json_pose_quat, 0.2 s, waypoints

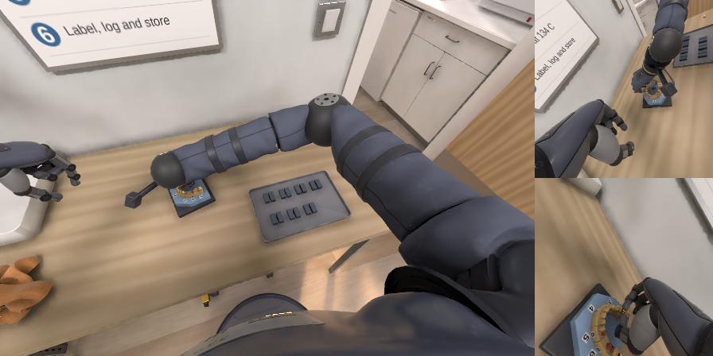R 532 115 44, 17 -19 -97, 91 41 7, 1, tips 18 35 106, 19 56 107, 6 45 64, -10 42 57, -22 41 52. L 441 310 203, 0 0 -100, -77 64 0, 11, tips 15 -29 124, 15 -66 126, 6 -43 74, -10 -40 66, -21 -39 59. Base. Camera 120 -18 552, 56 -15 -81, -26 -97 0
{"right": {"position": [0.532, 0.115, 0.044], "rotation": [0.123, 0.544, 0.829, -0.036], "gripper": 0.001, "thumb": [0.018, 0.035, 0.106], "index": [0.019, 0.056, 0.107], "middle": [0.006, 0.045, 0.064], "ring": [-0.010, 0.042, 0.057], "little": [-0.022, 0.041, 0.052]}, "left": {"position": [0.441, 0.310, 0.203], "rotation": [0.000, -0.422, 0.907, -0.003], "gripper": 0.011, "thumb": [0.015, -0.029, 0.124], "index": [0.015, -0.066, 0.126], "middle": [0.006, -0.043, 0.074], "ring": [-0.010, -0.040, 0.066], "little": [-0.021, -0.039, 0.059]}, "base": [0.000, 0.000, 0.000]}

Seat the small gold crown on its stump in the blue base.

{"right": {"rotation": [0.123, 0.543, 0.830, -0.037], "gripper": 0.000, "middle": [0.007, 0.044, 0.064], "ring": [-0.011, 0.042, 0.058], "little": [-0.021, 0.040, 0.053]}, "left": {"thumb": [0.015, -0.028, 0.124], "index": [0.015, -0.066, 0.125], "middle": [0.006, -0.044, 0.074]}}
